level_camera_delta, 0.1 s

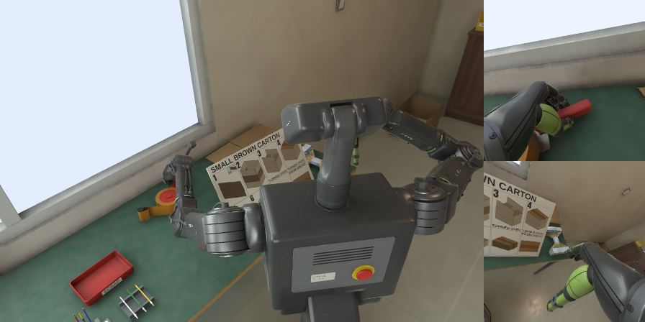R 313 648 929, 0 100 0, -10 0 100, 96, tips 15 -12 123, 21 106 124, 4 106 125, -13 107 122, -28 104 102. L -319 904 1154, 18 91 39, 91 0 -42, 16, tips 16 -29 124, 22 -60 125, 4 -61 125, -12 -60 122, -28 -60 109. Base. Camera 942, -4 58 81, 100 6 0

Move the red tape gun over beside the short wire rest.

R500500500 L500500491500503500485t502471488i499515495m500506497r501505498l501501500 B500500500
